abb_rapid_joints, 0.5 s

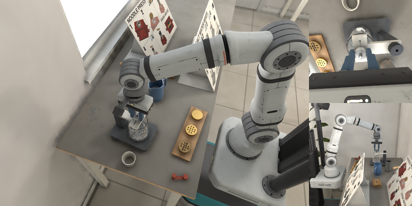R joints -21 12 100 0 68 114, 509 169 162, 0 0 -100, 100 -5 0, 27. Torso joints 317. Base. Camera 312 505 794, 21 -54 -82, -93 -37 1
MoveAbsJ [-20.6,12.3,99.9,-0.1,67.5,113.6], vmax, fine, tool0;
g_MoveTo 26.9;
Set_torso [317.2];
Set_base [0.0,0.0,0.0];

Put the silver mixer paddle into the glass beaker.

MoveAbsJ [-20.5,12.5,100.7,-0.1,66.5,113.5], vmax, fine, tool0;
g_MoveTo 1.3;
Set_base [0.2,0.0,0.0];
